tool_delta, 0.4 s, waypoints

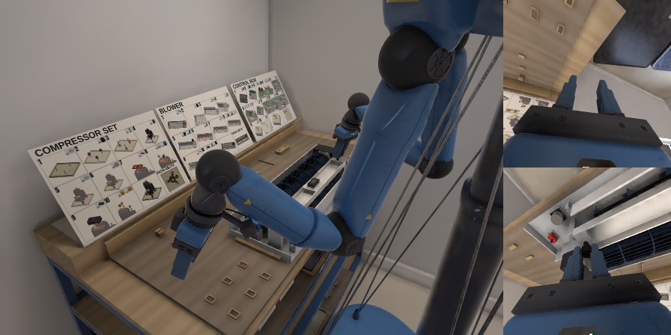R 338 532 1135, -16 97 20, -78 0 -62, 18. L -142 452 462, -37 93 3, -23 -6 -97, 39. Base. Camera 666, -1 46 89, 100 2 0

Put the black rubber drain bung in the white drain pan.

R502499501500500500482 L500500500 B500500500
